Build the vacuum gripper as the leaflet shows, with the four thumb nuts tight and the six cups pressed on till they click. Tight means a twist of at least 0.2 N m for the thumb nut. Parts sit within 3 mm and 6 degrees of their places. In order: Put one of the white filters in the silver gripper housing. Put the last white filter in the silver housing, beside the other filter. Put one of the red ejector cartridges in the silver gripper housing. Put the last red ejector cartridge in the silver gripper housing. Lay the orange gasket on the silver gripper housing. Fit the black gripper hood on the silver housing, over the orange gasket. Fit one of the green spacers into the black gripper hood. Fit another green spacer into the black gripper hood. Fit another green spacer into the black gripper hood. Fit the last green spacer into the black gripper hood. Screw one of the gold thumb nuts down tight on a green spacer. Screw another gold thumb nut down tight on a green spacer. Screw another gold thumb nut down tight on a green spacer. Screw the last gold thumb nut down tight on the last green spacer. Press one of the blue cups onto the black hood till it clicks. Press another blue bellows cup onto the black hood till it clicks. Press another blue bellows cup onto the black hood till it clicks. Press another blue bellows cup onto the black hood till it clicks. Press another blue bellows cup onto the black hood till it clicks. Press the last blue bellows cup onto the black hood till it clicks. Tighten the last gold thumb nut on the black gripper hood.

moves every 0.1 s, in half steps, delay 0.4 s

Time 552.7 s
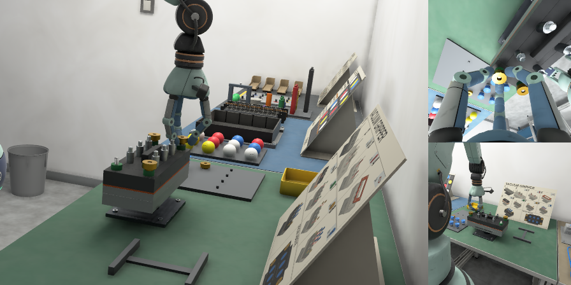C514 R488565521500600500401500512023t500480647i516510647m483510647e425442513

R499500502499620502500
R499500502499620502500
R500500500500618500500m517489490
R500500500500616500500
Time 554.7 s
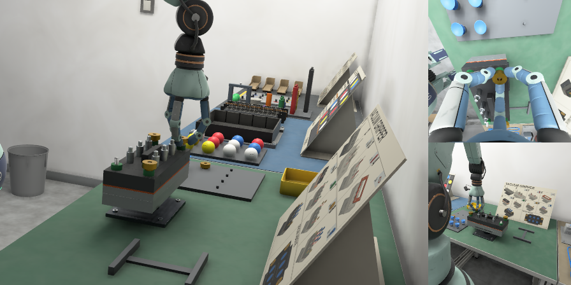C514 R489565521500600500558500419020t500483647i515509646m484510646e426443514

R497500500499618502500t500512494i485494492m512490492
R497500500500620500500t500504499i494498498m504496498
R496500502500610500500t500499500i501501500m499501500
R497500500499568502500t500497500i502502500m497502500
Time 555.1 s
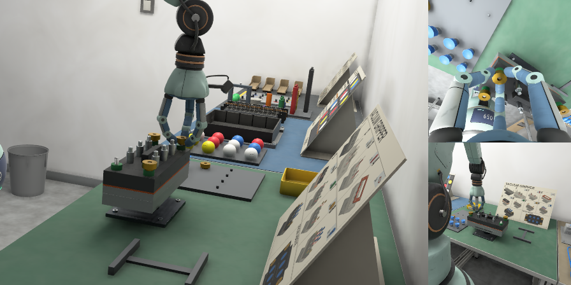C514 R489565521500600500473500404020t500483647i516508646m485510646e426443513

Rt500496499i504503500m495502500
Rt500494499i504504499m494503500
Ri504503500m497501501
R500500500500492500500t500498500i502501500
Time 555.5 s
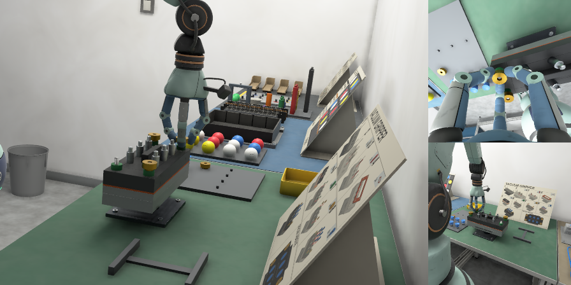C514 R488565521500600501408501460022t500481647i517509647m484510646e426443513

R500500500500450500500
R500500500501406498500
R500500500501386498500
R500500500500382500500
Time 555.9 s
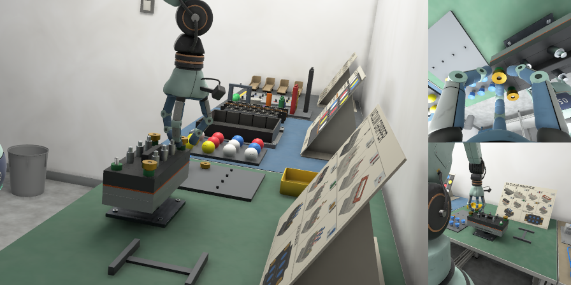C514 R488565521500600500405500469033t500475646i521512646m479513646e426443513

R500500500500382500500
R500500500502382501500
R500500500502382501500
R500500500501382498500
